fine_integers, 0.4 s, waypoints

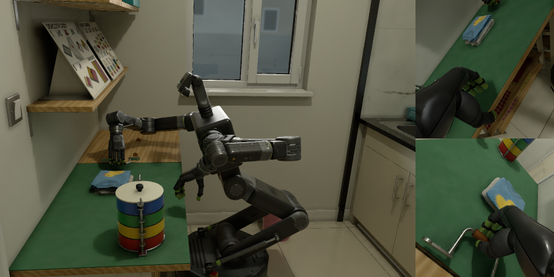R 531 -7 33, 1 -3 -100, -14 99 -3, 12, tips 16 33 125, 22 61 125, 4 60 126, -13 57 122, -28 57 109. L 228 434 65, 1 -1 -100, -87 50 -1, 50, tips 15 -15 125, 21 -79 126, 4 -80 125, -13 -79 122, -27 -82 109. Base. Camera 353 1663 700, -14 -94 -31, -99 14 3
53076,-729,3310,-2130,31273,-516,1231,1623,3306,12467,2154,6104,12533,372,5971,12574,-1284,5745,12180,-2793,5717,10936,22769,43449,6516,-15744,27168,-134,4969,1495,-1473,12454,2095,-7925,12565,378,-7959,12537,-1269,-7934,12186,-2731,-8207,10913,0,0,0

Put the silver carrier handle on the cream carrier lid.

48968,-809,8005,1675,30932,3874,0,1528,5607,11567,2083,4989,12146,408,5332,12333,-1240,5405,12050,-2745,5800,10936,22784,43452,6495,-15736,27159,-105,4994,1503,-1451,12454,2092,-7913,12566,381,-7930,12532,-1267,-7952,12188,-2716,-8132,10902,-1,5,2
